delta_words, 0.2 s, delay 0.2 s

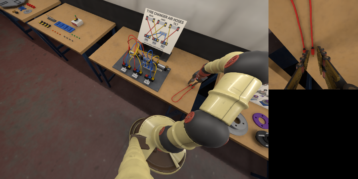R 579 796 432, 15 98 9, -51 0 86, 25. Base. Camera 855, 0 91 42, 100 0 0

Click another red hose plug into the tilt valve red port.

R right 3 down 34 tipaway 0 B500500500
